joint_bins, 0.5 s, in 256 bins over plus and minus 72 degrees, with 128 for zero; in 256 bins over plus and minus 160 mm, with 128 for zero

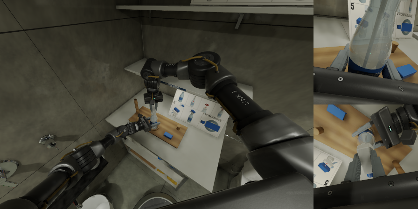R joints 98 3 -112 63 -75 17 150, 612 -90 1080, -2 0 -100, -2 100 0, 21. L joints 44 6 -70 50 -15 24 -144, 618 -110 941, 32 -93 -18, -95 -32 1, 57. Torso joints 889. Base. Head -11 44. Camera 131 -16 1589, 71 -14 -69, -19 -98 0

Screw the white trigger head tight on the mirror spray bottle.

125 129 136 127 123 122 158 0 128 128 128 128 128 128 128 110 128 128 128 128 128 128
